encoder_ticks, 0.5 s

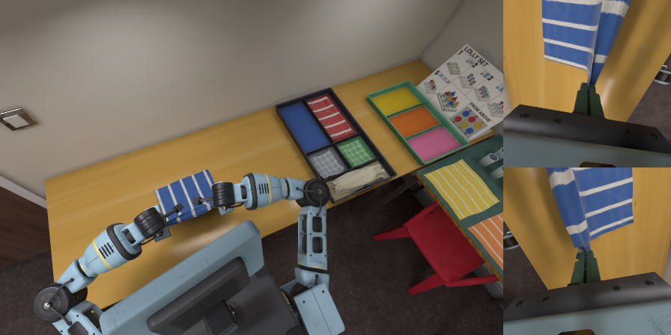R joints 137 33 -81 109 -90 98 -14, 514 -124 986, 28 0 -96, 96 -1 28, 2. L joints 137 30 -81 107 -90 98 -13, 516 104 987, 28 0 -96, -96 0 -28, 2. Torso joints 309. Base. Camera 160 -52 1943, 41 -22 -89, -41 -91 4
3605,2427,1127,3286,1024,3164,1886,2,3605,2388,1128,3262,1020,3165,1894,2,309,0,0,2048

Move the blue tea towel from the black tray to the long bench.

3567,2440,1113,3324,1115,3166,1922,2,3553,2393,1125,3291,1100,3177,1929,0,307,0,0,2048
